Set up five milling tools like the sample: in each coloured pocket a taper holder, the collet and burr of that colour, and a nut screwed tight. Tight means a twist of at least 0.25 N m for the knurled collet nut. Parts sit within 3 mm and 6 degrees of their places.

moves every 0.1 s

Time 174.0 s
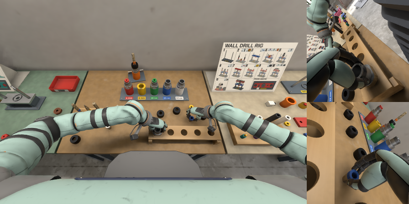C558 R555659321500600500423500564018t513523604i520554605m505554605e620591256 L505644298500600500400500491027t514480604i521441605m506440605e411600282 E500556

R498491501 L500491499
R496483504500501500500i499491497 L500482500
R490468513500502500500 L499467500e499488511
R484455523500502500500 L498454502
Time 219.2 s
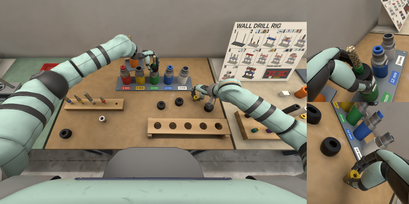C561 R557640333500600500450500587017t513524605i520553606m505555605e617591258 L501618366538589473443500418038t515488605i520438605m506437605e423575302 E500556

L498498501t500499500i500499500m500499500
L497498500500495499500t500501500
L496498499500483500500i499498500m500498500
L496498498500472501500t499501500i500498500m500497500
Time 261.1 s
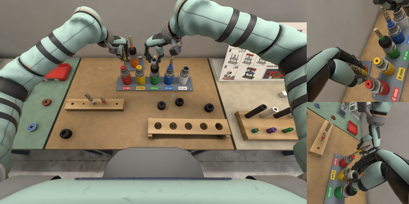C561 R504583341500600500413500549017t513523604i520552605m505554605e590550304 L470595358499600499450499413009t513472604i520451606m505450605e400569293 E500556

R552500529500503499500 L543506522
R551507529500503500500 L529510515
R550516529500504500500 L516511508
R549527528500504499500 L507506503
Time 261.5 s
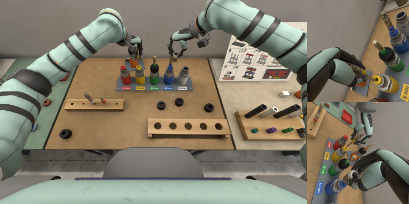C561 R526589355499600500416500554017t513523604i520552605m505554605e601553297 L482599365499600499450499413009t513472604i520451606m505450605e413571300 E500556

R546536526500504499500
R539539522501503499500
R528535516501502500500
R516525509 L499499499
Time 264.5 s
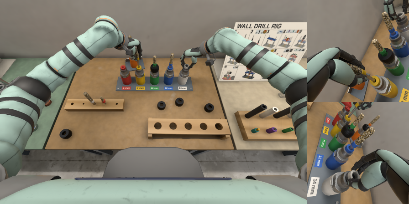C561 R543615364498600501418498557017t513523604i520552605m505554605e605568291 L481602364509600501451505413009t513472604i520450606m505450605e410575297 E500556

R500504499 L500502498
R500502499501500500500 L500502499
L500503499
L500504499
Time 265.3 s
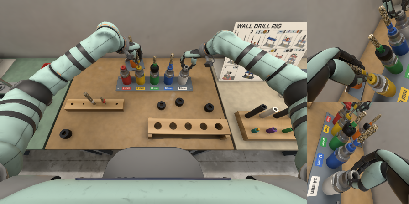C561 R543616364498600502418497557017t513523604i520552605m505554605e605569291 L481606364509600501451505413009t513472604i520450606m505450605e411577296 E500556

L499504499
L499504499
L500503499
L500503499
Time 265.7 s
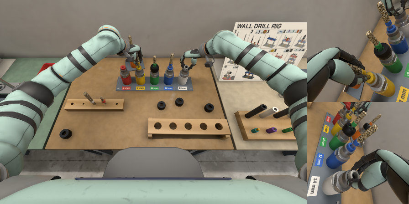C561 R543616364498600502418497557017t513523604i520552605m505554605e605569291 L481609364509600501450505413009t513472604i520450606m505450605e411579295 E500556

L500504499
Rt500516495m500493497 L500503498
L499501498
L499500499
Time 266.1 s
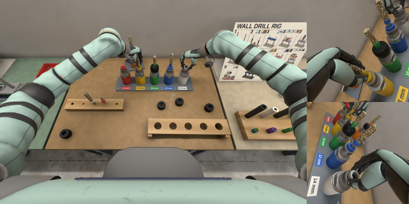C561 R543616364498600502418497557017t513523604i520552605m505554605e605569291 L481611364509600501451505413009t513472604i520450606m505450605e411580295 E500556

hold
hold
R499499499500501500500t501510497i499496498m500495498 L500499499500499500500t502490497i499508498m500503499
R499498499500502500500t500502500i500499500m500499500 Lt500498500i500501500m500501500
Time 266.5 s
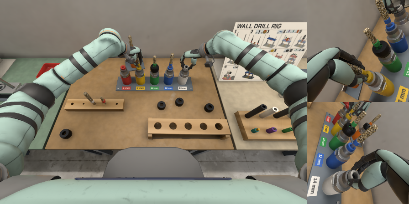C561 R543616364498600502418497558017t512523604i520552605m505554605e604569291 L481611364509600501451505413009t513472604i520450606m505450605e411580295 E500556

Rt500499500i500501500m500501500 L500498498500499500500t500501500i500499500m500499500
Rt500499500i500502500m500502500 Lt500501500i499499500m500498500
Rt500498500i500502500m500502500 L499498499t500502500i499498500m500497500
R500496498t500498500i500503500m500503500 L499497499t500502500i499498500m500497500
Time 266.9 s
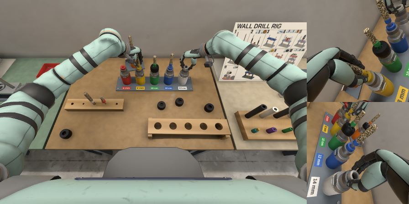C561 R543616364498600502419497559022t512521605i520554605m505556606e605569291 L481611364509600501452505412013t513474605i520448606m505449605e411580295 E500556

R500492498500499500500t500493500i500508500m500507500 L500491499500501500500t500507499i500491499m500492500
R499489498t501492500i500510500m500508500 L500482499t500508499i500491499m500492500
R499491495499500501500t501494500 L499470498500501500500t500506500m501494500
R498496488497502503500t501500500i500501500m500501500 L496463496
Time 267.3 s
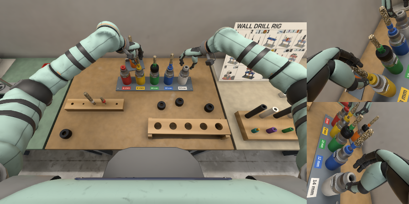C561 R543613363497600501419497558037t512514605i520564605m505564606e606568291 L481604364509600501451505413028t512481604i520440605m505440605e410576296 E500556

R496506477493506506500t500497500i500504500m500504500 L490470489500499498500i500499500
R495516466489509509500t500491500i500509500m500509500 L480482482499497497500t500502500i500499500m500498500
R492527456487512512500i500510500 L469491472498496496500t500507500i500493500m500492500
R491535450485514514500 L460497464497495495500t500513500i500488500m500487500e459504468
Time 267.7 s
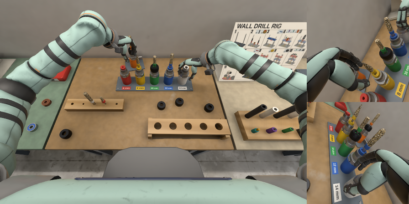C561 R540621349484598488428496569051t513508605i520571605m505571606e612572283 L473595356513599501454507411034t512484605i520437605m505437605e400572291 E500556

R492537451485513514500 L455499459497494494500e456502460
R493534458487511512500 L453500457496494494500e456497454
R495525471491508508500 L453500458496494495500
R497515483494505505500 L453500458496494495500
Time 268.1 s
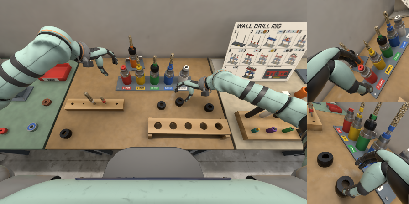C561 R537635331464590475441499581056t513505605i520574605m505573606e616581273 L453594339521598499463507407055t512495605i520427605m506427605e380571271 E500556

R499506492 L453503458496494494500
R500501497 L453507457496493494500e471477433
R500499499 L454516457496493494500e479479430
L455528457496494494500e489488431
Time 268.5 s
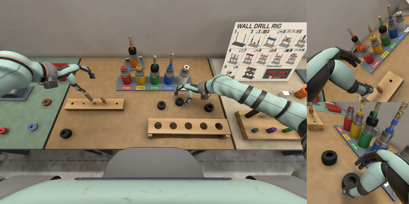C561 R536637329462588473443500582056t513505605i520574605m505573606e617582271 L433598320531595497474505404056t512495605i520427605m506427605e367561241 E500556

L455538457497494494500e499503432
L454545457497494495500e507516433
L452549457496494495500e514522438
L453549458497494495500
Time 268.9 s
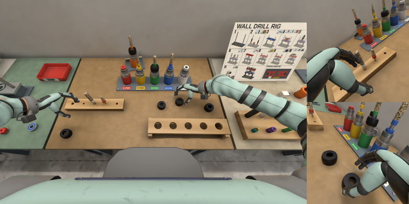C561 R536637330462588473442500582056t513505605i520574605m505573606e617582272 L413617302540591496482503402056t512495605i520427605m506427605e370567212 E500556

L457546461497494496500
L463540465497494497500
L474530474498496498500
L484518484498498499500
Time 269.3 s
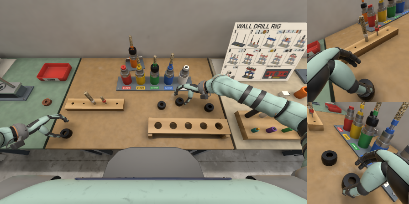C561 R536637330462588473442500582056t513505605i520574605m505573606e617582272 L398635288546589496490501400056t512495605i520427605m506427605e378575197 E500556

L492508492
L498502497500499500500
hold
hold
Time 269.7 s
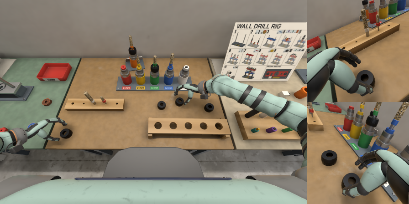C561 R536637330462588473442500582056t513505605i520574605m505573606e616582272 L396637286547588496491500400056t512495605i520427605m506427605e379577196 E500556

hold
hold
L501498499
R501499499
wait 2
R501498499
hold
R501504499 L501504499
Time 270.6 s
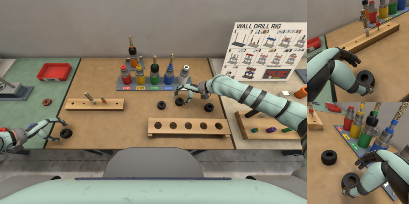C561 R537637330462588473442500582056t513505605i520574605m505573606e617582272 L396637286547588496492500400056t512495605i520427605m506427605e379576196 E500556

R500513499 L501513500
R500517499t500501500i500499500m500499500 L501516500t501499500m500501500
R501515499t500507500i499496500m500496499 L502514500t501493500i500503500m500503500
R501509499t500505500i500495500m500495500 L502509499t500496500i500504500m500505500
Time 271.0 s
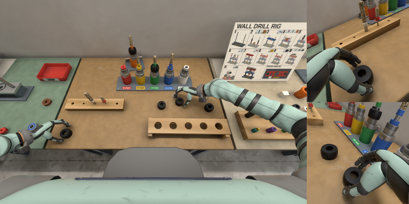C561 R537644330462588473442500582053t513506605i520573605m505572605e615586271 L397644286547588496491500400054t513494605i520427605m505427605e381581197 E500556

R501503499t500504500i500495500m500495500 Lt500496500i500505500m500505500
Rt500504500i500495500m500495500 L500499499t500496500i500505500m500505500
Rt500504500i500495500m500495500 Li500505500m500505500
Rt500504500i500495500m500495500 Lt500496500i500505500m500505500
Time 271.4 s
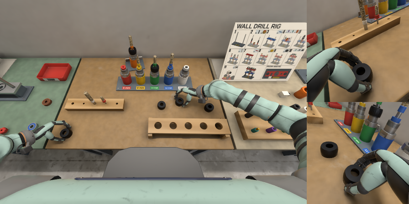C561 R537645330462588473442500582042t513511605i520566605m505566605e614586271 L396645286547588496492500400043t513489605i520433605m505434605e381582197 E500556

Rt500499500i500495500m500495500 Lt500502500i500505500m500505500
Rt500502500i500499500m500499500 Li500502500m500499500
Rt501510499i499497500m500496499 Lt500494499i500502499m500502499
Rt501517497i499495499m500494498 Lt500485498i500504499m500504499
Rt501518497i499493499m500493498 Lt501482497i500507499m500507498
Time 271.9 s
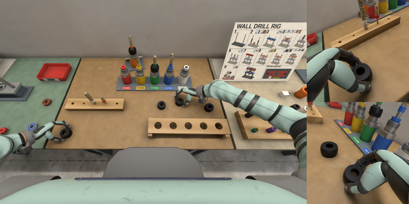C561 R537645330462588473442500582039t513513605i520564605m505564605e614586271 L397645286547588496492500400039t513487604i520436605m505436605e381582197 E500556

R500494500t501515497m500492498 L501494500i499508499
R500486500t501512498m500493499 L503487501t501484497i499510498m500509498
R500473499i500493499 L509474507500498500500m499510498
R501458499 L517459515500496500500
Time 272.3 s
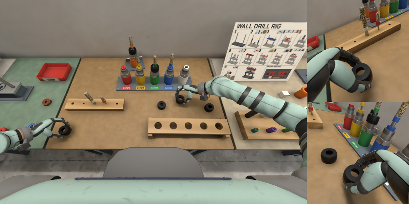C561 R537637330462589473443500582038t513513604i520564605m506564606e616583271 L399637289547588497494500400038t513487604i520437605m505437605e379578197 E500556

R501447501t501514498m500493498 L527449524500495500500i499509499e482473515
R499443504t501516498i499492499m499492498 L537445532500493500500e480473528
R495442512500498501500t501517497i499491499m499491498 L542443538500491499500e480477537
R491441525500496501500 L544443539500491499500e484484548
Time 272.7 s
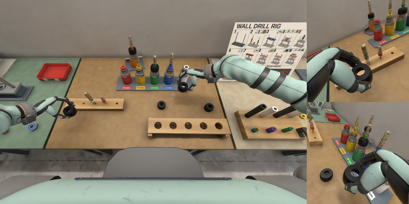C561 R535612334462589473441500581038t513513605i520564606m505564606e619570276 L416613304546589502505499400038t513487604i520437605m505437605e370566209 E500556

R486443539499494500500 L545445540500491499500e487487558
R481446550499493500500i499491498 L545449540501490499500e492486567
R480457552500493500500 L544460539501490499500e500493572
R481472549501493500500 L543474539500491499500e510513573
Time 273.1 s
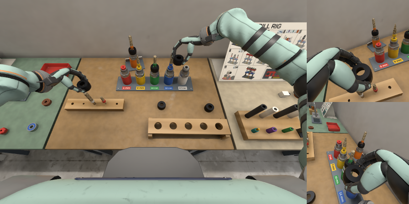C561 R527592356466588468433501574038t512513605i520564605m505564606e606561293 L435595322545589509519499402038t513487604i520437605m505437605e367560237 E500556

R485485538501495500500 L544485539500491499500e522530574
R491494523501497500500 L546492539501491500500
R496498512 L547496538501491500500
L548498538501491500500
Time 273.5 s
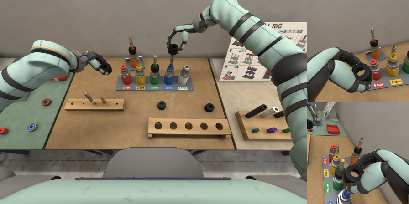C561 R523589365467588466429501571038t512513605i520564605m505564606e593559302 L454592340544588516533500406038t513488604i520438605m505437605e380572268 E500556

R502499499501500500500 L548498538500491500500
L548498539500491500500
L545499537500492500500
L540500533500493500500
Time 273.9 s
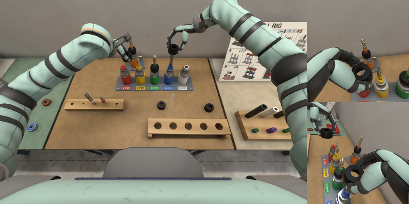C561 R523590365467588466429500571038t512513605i520564605m505564606e592559302 L473592358542588521546499411038t513488604i520438605m505437605e401576290 E500556

L531499524501494500500
L520499515501496500500
L511500507500498500500
L505500501
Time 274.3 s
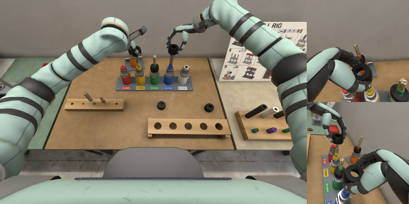C561 R523590365467588467429500571038t512513605i520564605m505564606e592559302 L481592364540588524550500414038t513488604i520438605m505437605e413576297 E500556

hold
hold
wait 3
L499499498
hold
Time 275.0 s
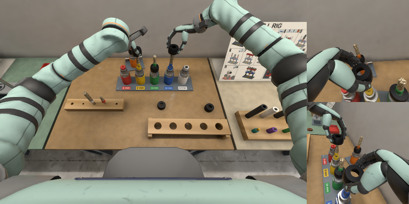C561 R523590365467588467429500571038t512513605i520564605m505564606e592559302 L481592364541588523550500414038t513488604i520438605m505437605e413576297 E500556

hold
hold
R499499498503500499500 L501499499500500502500
R499500497505500497500 L501500499500500503500
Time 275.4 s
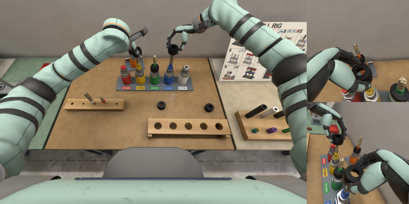C561 R523590365468590469429499571038t512513605i520564605m505564606e593560301 L481593364539589523550501413038t513488604i520438605m505437605e414576297 E500556

R500503497 L501502499
R500505498 L500505499
R500508499 L499509499
R500511499 L499511498
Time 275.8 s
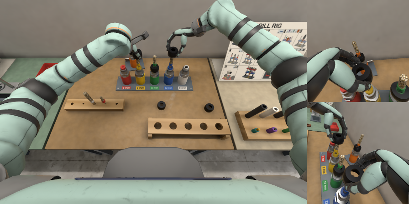C561 R523594365469590470429499571038t512513605i520564605m505564606e593561301 L481596365538589523550501414038t513488604i520438605m505437605e414578297 E500556

R500515499 L500512498
R500517498 L500511499
R500517498 L500512499
R499517498 L500512498
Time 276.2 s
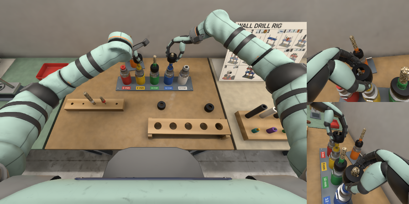C561 R523602365469590470429499571038t512513605i520564605m505564606e592565300 L481603364538589523550501414038t513488604i520438605m505437605e414581295 E500556

R499515499 L500511498
R500512499 L499511498
R500510498 L499510499
R500510498 L500509499
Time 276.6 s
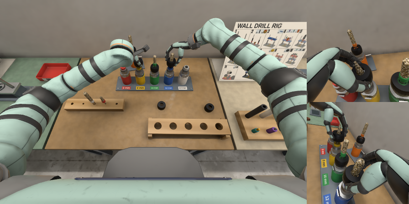C561 R523609365469590470429499571038t512513605i520564605m505564606e591569299 L481608364538589523550501413038t513488604i520438605m505437605e414583294 E500556

R500510499 L500510499
R500509499 L499510498
R500509498 L499510498
R499509498 L500509499
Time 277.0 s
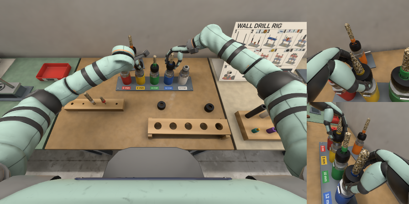C561 R523614365469590470429499571038t512513605i520564605m505564606e590572299 L481614364538589523550501413038t513488604i520438605m505437605e414586292 E500556

R500507499 L500507499
R500505499 L499505499
R500503499 L500503498
R500501498 L500501498
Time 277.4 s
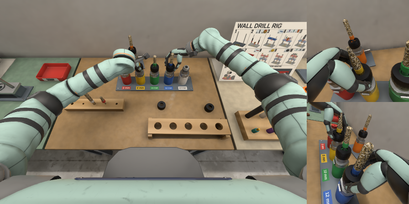C561 R523617365469590470429499571038t513513605i520564605m505563606e589574299 L481617364538589523550501414038t513487604i520437605m505437605e415587292 E500556

R500499498 L500500499
R500499499
hold
hold
R501499498498511502500 L499499499500507499500
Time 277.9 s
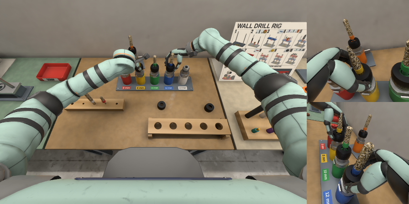C561 R523617365469590470429499571038t513513605i520564605m505563606e589574299 L481617365538589523550501413038t513487604i520438605m505437605e415587292 E500556

R502499498496524503500 L498499500500515497500t502484498m501508498e483489499
R502499498498534501500t502516497i499492498m501493497 L499499500500521498500t501485498
R502500496499540500500 L499499500500525499500i499508499m501507498
R500500494500543501500e510516486 L499499501499529499500t500485498
